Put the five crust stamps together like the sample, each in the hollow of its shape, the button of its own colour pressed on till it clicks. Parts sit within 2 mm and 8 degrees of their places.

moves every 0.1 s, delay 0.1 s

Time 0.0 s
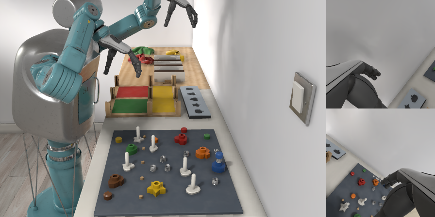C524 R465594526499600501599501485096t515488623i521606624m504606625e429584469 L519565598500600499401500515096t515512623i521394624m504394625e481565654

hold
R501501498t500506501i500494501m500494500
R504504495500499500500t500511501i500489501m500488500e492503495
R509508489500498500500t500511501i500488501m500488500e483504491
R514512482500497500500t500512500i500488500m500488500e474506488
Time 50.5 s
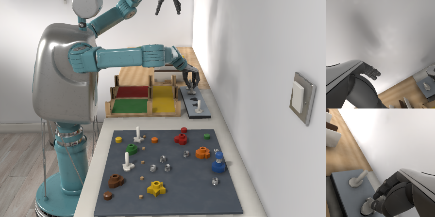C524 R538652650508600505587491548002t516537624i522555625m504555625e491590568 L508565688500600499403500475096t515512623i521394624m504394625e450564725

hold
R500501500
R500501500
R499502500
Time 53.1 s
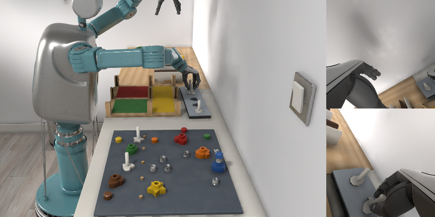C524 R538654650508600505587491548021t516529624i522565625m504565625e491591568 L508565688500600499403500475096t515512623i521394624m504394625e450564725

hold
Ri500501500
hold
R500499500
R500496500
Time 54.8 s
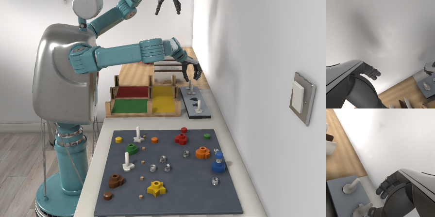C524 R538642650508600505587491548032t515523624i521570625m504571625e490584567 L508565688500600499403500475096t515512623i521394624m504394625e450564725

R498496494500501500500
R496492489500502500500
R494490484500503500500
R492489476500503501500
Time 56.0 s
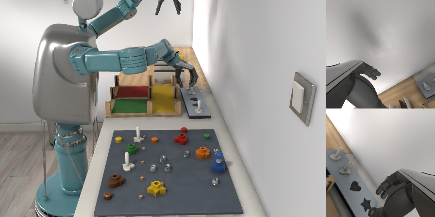C524 R528636607508600504594491533032t515523624i521570625m504571625e471586530 L508565688500600499403500475096t515512623i521394624m504394625e450565725

R489501444499506501500
R489501444500505501500
R490500445500505500500
R490499446499506500500
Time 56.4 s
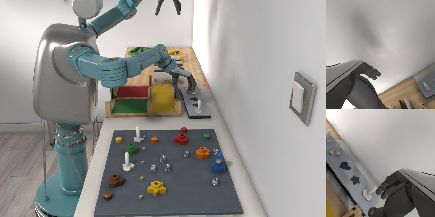C524 R523637584508600504596491525032t515523624i521570625m504571625e453593516 L508565688500600499403500475096t515512623i521394624m504394625e450565725

R490500446499506501500
R490501445500506501500
R490501445500506501500
R491500444500506501500
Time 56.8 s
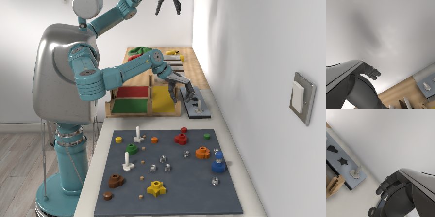C524 R519637561508600503598492517032t515523624i521570625m504571625e435601509 L508565688500600499403500475096t515512623i521394624m504394625e450565725

R490499444499506500500e464519495
R484500447499506500500
R476501452500507500500
R469500455500508500500e459520503
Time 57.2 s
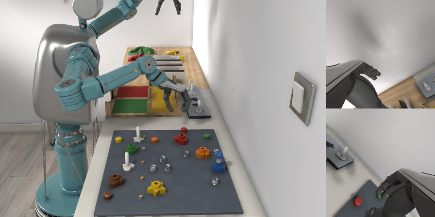C524 R512637539508600502599492508032t515523624i521570625m504571625e419609507 L508565688500600499403500475096t515512623i521394624m504394625e450565725

R465499457500508501500
R466499458500508501500
R468501459499508501500e466515508
R469500460499508500500
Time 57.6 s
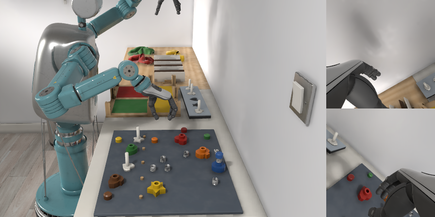C524 R498636521508600501600492496032t515523624i521570625m504571625e403616510 L508565688501600499403500475096t515512623i521394624m504394625e450565725

R469499461500507500500
R470498464500507500500e475508510
R470500468500506501500
R472500469500506501500e482508510
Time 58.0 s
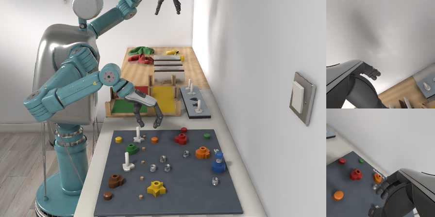C524 R485636506508600500599492487032t515523624i521570625m504571625e392620514 L507565688501600499403500475096t515512623i521394624m504394625e450565725

R475500470500506501500
R478501473499505500500
R481503476499505500500
R485505478
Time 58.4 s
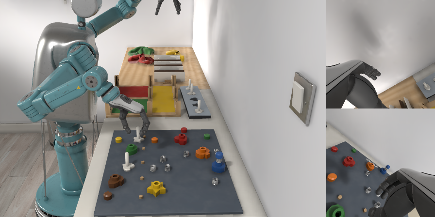C524 R475637495508600499598492479032t515523624i521570625m504571625e386622518 L508565688500600499403500475096t515512623i521394624m504394625e450564725

R488508477500502500500
R490511478500502500500e499505502
R492512482
R494512487
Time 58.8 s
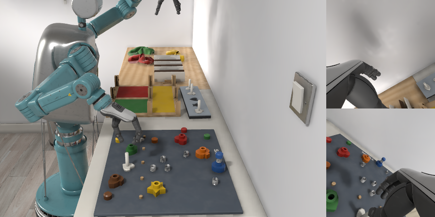C524 R471641486508600499597492477032t515523624i521570625m504571625e384624519 L508565688500600499403500475096t515512623i521394624m504394625e450565725

R496512491500501500500
R497514495
R499513498
R500511499
